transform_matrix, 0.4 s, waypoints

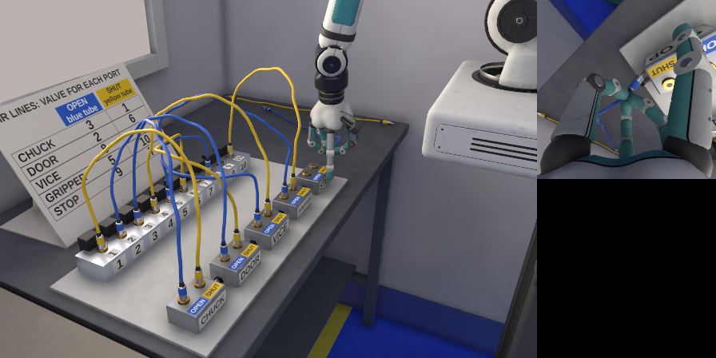R 436 -139 928, 0 -17 -99, 100 2 0, 3, tips 0 -9 134, 92 -30 144, 6 7 134, -6 7 134, -92 -30 144. Base. Camera 54 900 1442, 42 -77 -47, -88 -47 -1
matrix: -0.020 1.000 -0.001 0.436 0.985 0.020 -0.169 -0.139 -0.169 -0.004 -0.986 0.928; gripper: 0.003; thumb: 0.000 -0.009 0.134; index: 0.092 -0.030 0.144; middle: 0.006 0.007 0.134; ring: -0.006 0.007 0.134; little: -0.092 -0.030 0.144
base: 0.000 0.000 0.000

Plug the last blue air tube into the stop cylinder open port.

matrix: -0.010 1.000 -0.001 0.438 0.999 0.010 -0.041 -0.115 -0.041 -0.001 -0.999 0.939; gripper: 0.000; thumb: 0.000 -0.002 0.129; index: 0.090 -0.030 0.145; middle: 0.000 0.001 0.129; ring: -0.001 0.002 0.129; little: -0.090 -0.029 0.145
